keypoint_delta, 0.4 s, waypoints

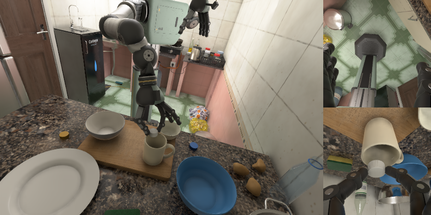R 26 348 392, 24 89 -40, 85 0 52, 26, tips 0 -24 145, 23 93 136, 0 20 147, -23 93 136. L 168 81 826, 0 100 0, -86 0 -51, 126, tips 0 76 145, 23 -74 147, 0 -74 147, -23 -74 147. Camera 509, 8 55 83, 99 -15 0

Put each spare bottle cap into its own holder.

R510507495513499506488499491t500504499i500500500m500495499r500500500 L500500501499500499499500499
